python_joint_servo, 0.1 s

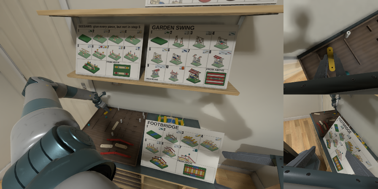R joints 53 44 -41 142 -87 78 -3, 393 -60 344, -1 71 -71, 100 1 0, 113. L joints 24 89 -68 76 -71 26 -16, 428 791 23, 37 6 -93, 14 -99 -1, 21. Torso joints 822. Base. Head 42 36. Camera 119 61 743, 60 54 -59, 67 -74 0
right.servo_j([0.927, 0.775, -0.707, 2.482, -1.518, 1.362, -0.058])
right.gripper.move(0.113)
left.servo_j([0.420, 1.549, -1.181, 1.322, -1.232, 0.451, -0.284])
left.gripper.move(0.021)
torso.move(0.822)
base.move(0.000, 0.000, 0.000)
head.move(0.732, 0.629)

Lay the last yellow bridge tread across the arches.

left.servo_j([0.424, 1.564, -1.177, 1.337, -1.237, 0.460, -0.274])
left.gripper.move(0.015)
